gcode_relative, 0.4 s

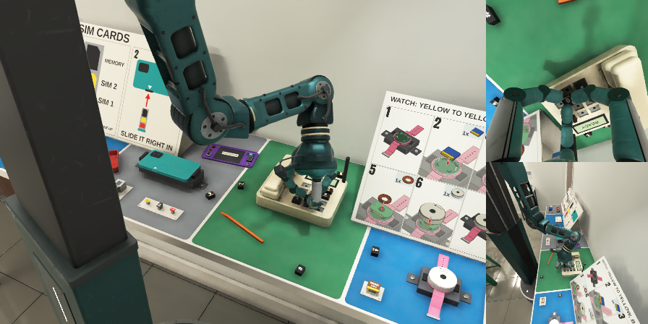R 360 -116 53, 0 0 -100, 64 76 0, 16, tips 0 -16 136, 14 8 136, -15 8 136. Base. Camera -268 -554 734, 55 57 -61, 72 -69 0

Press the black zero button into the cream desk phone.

G91 G1 X-1.3 Y1.0 Z-3.0 A0.7 B-0.7 C-0.5 S1.5
